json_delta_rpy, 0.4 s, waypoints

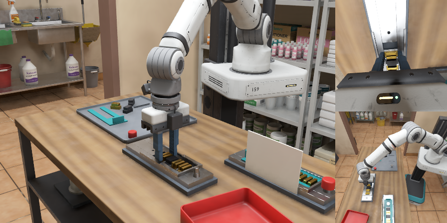R 515 -504 921, 0 0 -100, -32 95 0, 33. Base. Camera 1274 -756 1316, -89 30 -34, 32 95 0

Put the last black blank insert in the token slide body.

{"arm": {"position": {"x": -18.1, "y": -0.1, "z": 30.0}, "rotation": {"roll": 0.1, "pitch": 0.1, "yaw": 1.0}}, "base": {"forward": 0.1, "left": 0.0, "turn_left": 0.0}}
